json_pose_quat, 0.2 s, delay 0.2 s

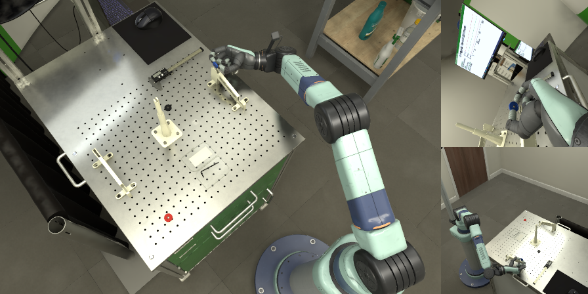R 749 -67 90, 1 100 9, 100 -1 -7, 10, tips 17 29 107, 19 63 108, 6 45 64, -10 42 58, -22 41 52. Camera 246 349 914, 31 -27 -91, -66 -76 1
{"arm": {"position": [0.749, -0.067, 0.090], "rotation": [0.538, -0.495, -0.456, -0.507], "gripper": 0.010, "thumb": [0.017, 0.029, 0.107], "index": [0.019, 0.063, 0.108], "middle": [0.006, 0.045, 0.064], "ring": [-0.010, 0.042, 0.058], "little": [-0.022, 0.041, 0.052]}}

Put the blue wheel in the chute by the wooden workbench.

{"arm": {"position": [0.749, -0.067, 0.087], "rotation": [0.543, -0.489, -0.451, -0.512], "gripper": 0.000, "thumb": [0.017, 0.031, 0.106], "index": [0.019, 0.058, 0.106], "ring": [-0.011, 0.043, 0.058], "little": [-0.021, 0.041, 0.052]}}
